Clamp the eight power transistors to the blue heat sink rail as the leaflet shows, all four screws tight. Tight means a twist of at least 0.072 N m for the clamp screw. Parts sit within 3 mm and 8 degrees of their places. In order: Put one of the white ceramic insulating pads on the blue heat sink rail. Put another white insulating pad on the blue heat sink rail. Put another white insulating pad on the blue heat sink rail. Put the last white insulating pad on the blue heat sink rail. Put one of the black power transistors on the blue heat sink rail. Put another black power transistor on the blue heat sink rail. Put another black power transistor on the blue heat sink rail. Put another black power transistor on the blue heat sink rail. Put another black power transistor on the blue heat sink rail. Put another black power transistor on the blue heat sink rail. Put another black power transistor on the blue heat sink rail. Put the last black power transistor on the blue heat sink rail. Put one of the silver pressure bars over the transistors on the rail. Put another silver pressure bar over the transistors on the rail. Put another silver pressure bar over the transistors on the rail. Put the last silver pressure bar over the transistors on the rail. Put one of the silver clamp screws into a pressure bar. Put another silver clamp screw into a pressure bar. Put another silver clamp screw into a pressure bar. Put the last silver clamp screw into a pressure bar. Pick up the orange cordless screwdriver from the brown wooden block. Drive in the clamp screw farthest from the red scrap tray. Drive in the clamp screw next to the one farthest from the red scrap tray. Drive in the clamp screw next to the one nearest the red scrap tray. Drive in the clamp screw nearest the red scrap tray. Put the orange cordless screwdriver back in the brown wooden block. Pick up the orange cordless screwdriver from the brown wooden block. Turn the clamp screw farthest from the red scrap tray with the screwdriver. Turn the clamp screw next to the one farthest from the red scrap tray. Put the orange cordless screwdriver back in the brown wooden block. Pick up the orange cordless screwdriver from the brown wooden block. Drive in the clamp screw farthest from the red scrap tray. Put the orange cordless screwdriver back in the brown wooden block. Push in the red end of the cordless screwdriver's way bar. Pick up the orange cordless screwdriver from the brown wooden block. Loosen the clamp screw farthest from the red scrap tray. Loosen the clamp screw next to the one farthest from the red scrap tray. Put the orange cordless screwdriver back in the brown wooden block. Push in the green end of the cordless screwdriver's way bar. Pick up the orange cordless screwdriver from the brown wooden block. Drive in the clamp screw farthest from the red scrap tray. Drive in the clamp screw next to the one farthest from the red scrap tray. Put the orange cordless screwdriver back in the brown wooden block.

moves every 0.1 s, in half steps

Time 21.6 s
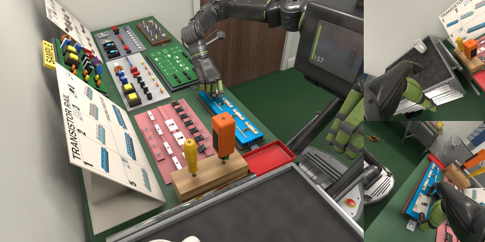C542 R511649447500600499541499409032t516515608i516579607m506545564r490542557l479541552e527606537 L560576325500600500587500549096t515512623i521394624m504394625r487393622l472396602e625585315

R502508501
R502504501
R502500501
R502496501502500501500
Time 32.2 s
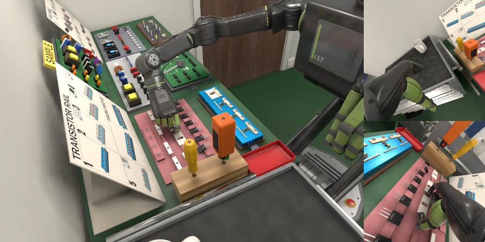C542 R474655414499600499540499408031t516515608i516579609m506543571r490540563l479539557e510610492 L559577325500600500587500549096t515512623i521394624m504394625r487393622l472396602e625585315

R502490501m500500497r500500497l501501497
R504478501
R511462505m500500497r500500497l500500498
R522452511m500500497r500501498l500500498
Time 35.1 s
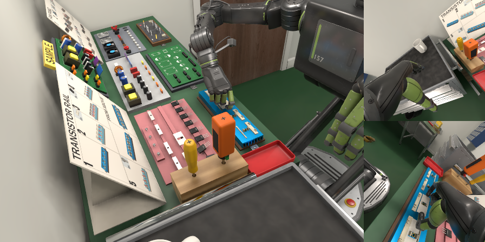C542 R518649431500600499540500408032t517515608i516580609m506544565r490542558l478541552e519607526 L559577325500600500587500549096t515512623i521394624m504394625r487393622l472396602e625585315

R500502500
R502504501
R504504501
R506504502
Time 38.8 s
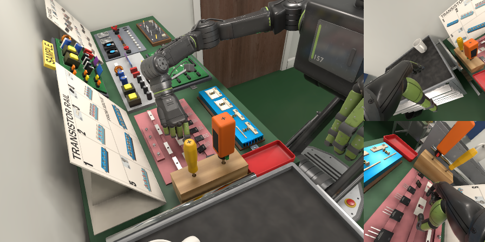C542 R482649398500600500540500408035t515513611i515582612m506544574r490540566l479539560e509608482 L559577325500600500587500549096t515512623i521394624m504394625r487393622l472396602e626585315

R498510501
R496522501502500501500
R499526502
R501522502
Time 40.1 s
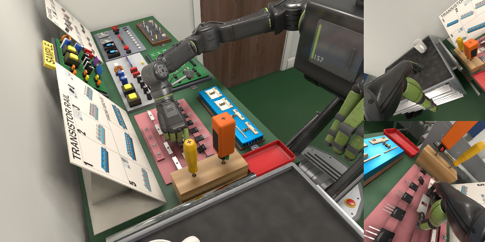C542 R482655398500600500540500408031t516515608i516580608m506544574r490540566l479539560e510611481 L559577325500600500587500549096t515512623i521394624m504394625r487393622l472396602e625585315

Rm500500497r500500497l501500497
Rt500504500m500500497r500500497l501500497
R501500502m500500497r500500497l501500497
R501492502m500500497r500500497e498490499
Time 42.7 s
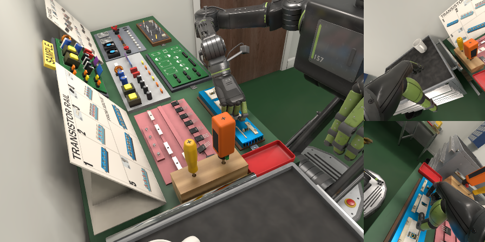C542 R526647415500600501540500408032t516515608i516579609m506545564r490541558l478541552e512607510 L559577325500600500587500549096t515512623i521394624m504394625r487393622l472396602e625585315

R500502500
R499502502
R498502501
R496502501
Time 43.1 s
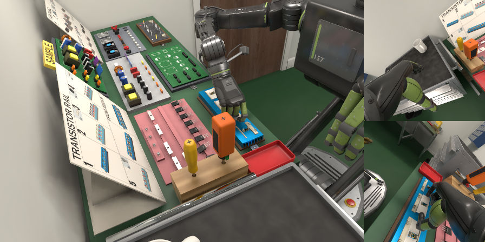C542 R526648415500600501540500408032t516515608i516579609m506545564r490541558l478541552e512608510 L559577325500600500587500549096t515512623i521394624m504394625r487393622l472396602e625585315

R496500499
R498500499
hold
R499500502
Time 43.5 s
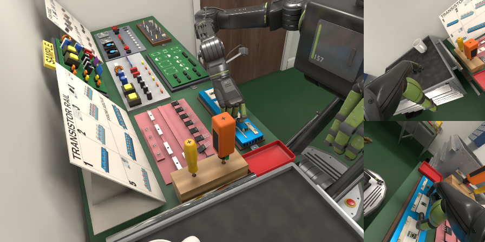C542 R525649414500600501540500408032t516515608i516579609m506545564r490541558l478541552e512608510 L559577325500600500587500549096t515512623i521394624m504394625r487393622l472396602e625585315

R501502502
R503504503
R505506504
R503506503
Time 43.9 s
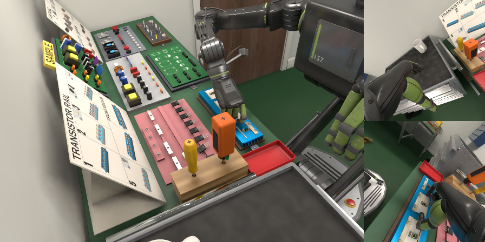C542 R525650415500600501540500408032t516515608i516579609m506545564r490541558l478541552e513609510 L559577325500600500587500549096t515512623i521394624m504394625r487393622l472396602e625585315

hold
hold
hold
Rt500502500i501498500
R501498502t501500500i500499500
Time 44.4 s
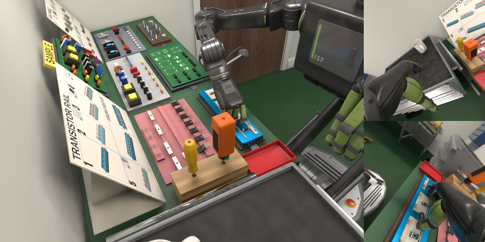C542 R525650415500600501540500408032t516515608i516579609m506545564r490541558l478541552e513609510 L559577325500600500587500549096t515512623i521394624m504394625r487393622l472396602e625585315

R501496502t500498503i500502503
R501494502
R501490502
R500486500
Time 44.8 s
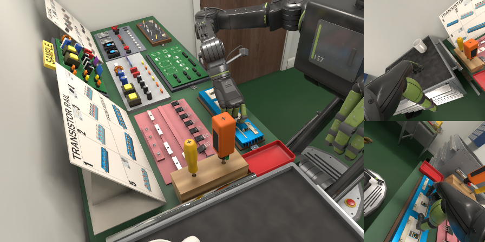C542 R526649415500600501540500408035t516513611i516581612m506545564r490541558l478541552e513608510 L559577325500600500587500549096t515512623i521394624m504394625r487393622l472396602e625585315

R492476491m500499503r500500502l500499502
R481464480m500499505r500500504
R467464463m500500506r500499503l501498503
R450476445m500500506r500500502l501498503
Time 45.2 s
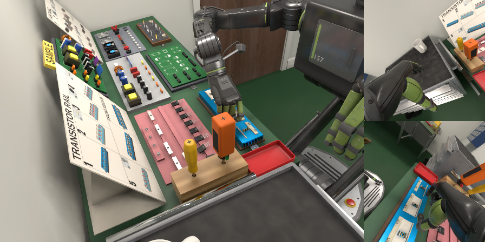C542 R521643410500600501540500408034t516513611i516581612m506544569r490541561l478540555e511606505 L559577325500600500587500549096t515512623i521394624m504394625r487393622l472396602e625585315

R435484432r500500502l501499503
R427490430498500501500m500500503r500500502l500499502e490494422
R429496432r500500502l500500502e495492421
R434500430m500500501r500500502e500496416
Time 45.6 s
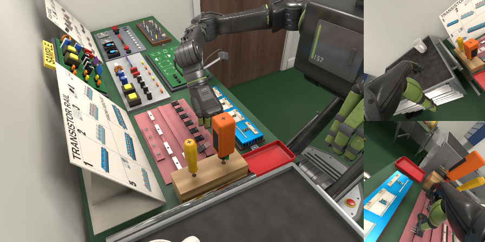C542 R506641395501600500540500408034t516513611i516581612m506544574r490541563l479538558e509605488 L559577325500600500587500549096t515512623i521394624m504394625r487393622l472396602e625585315

R436508428r500500502l500500501e505496407
R437518431l500500501
R444526443r500499501
R459534463
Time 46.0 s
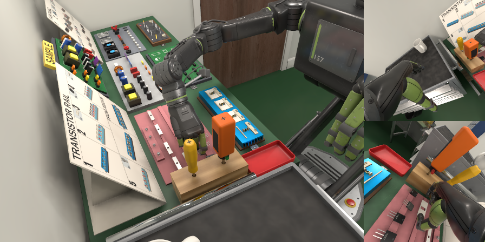C542 R492645380501600500540500409034t516513611i516581612m506544574r490540565l478539559e511605468 L559577324500600500587500549096t515512623i521394624m504394625r487393622l472396602e626585315

R476528482r500500501
R491512495
R498500501
hold
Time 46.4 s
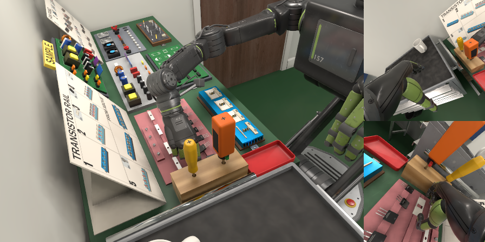C542 R489649377500600500540500408034t516513611i516581612m506544574r490540566l478539559e512606463 L559577325500600500587500549096t515512623i521394624m504394625r487393622l472396602e626585315

hold
hold
hold
R501498504
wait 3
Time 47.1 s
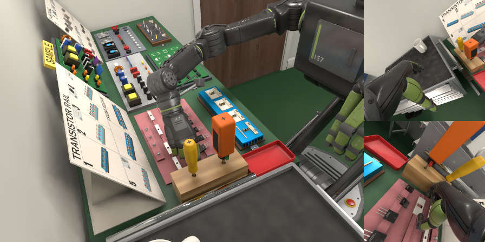C542 R489649377500600500540500408034t516513611i516581612m506544574r490540566l478539559e512606463 L559577325500600500587500549096t515512623i521394624m504394625r487393622l472396602e626585315

R501512502
R501524502
R501528502
R501522504
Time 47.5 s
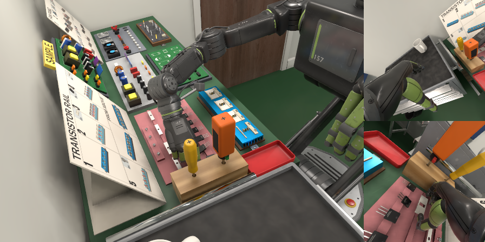C542 R489653377500600500540500408034t516513611i516581612m506544574r490540566l478539559e513609463 L559577325500600500587500549096t515512623i521394624m504394625r487393622l472396602e626585315

R501512504
R501510504t499499500
hold
Ri499500500
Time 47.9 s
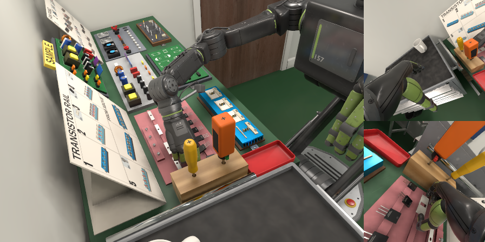C542 R489654377500600499540499408035t515513610i515581611m506544574r490540566l478539559e513609463 L560577325500600500587500549096t515512623i521394624m504394625r487393622l472396602e626585315

Rt501504496i501495496
R501508504t501505496
Ri501496497
Rt500501500i500499500
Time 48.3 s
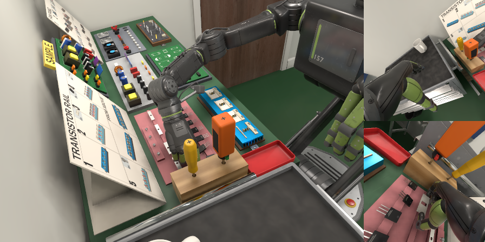C542 R488655378500600500540500408031t516516607i516580608m506544574r490540566l478539559e513610464 L559577325500600500587500549096t515512623i521394624m504394625r487393622l472396602e625585315

Rt499503500i500495500m500500498r500500498l501501499
Rm500500497r500500497l501501497
Rt500504499m500500497r500500497
R501500502i501495499m500500497r500500497l500500498
